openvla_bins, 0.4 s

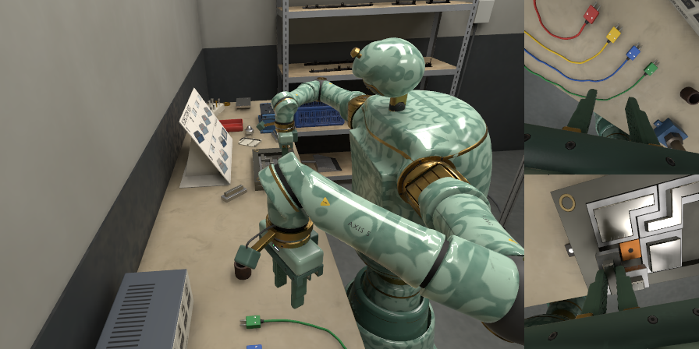R 84 -53 1224, 4 87 50, -6 -50 87, 13. L 45 195 561, 3 86 50, -50 -42 76, 40. Base. Camera 662, -4 -86 -50

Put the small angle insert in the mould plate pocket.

128 131 132 126 129 127 1 128 128 128 128 128 128 93 128 128 128
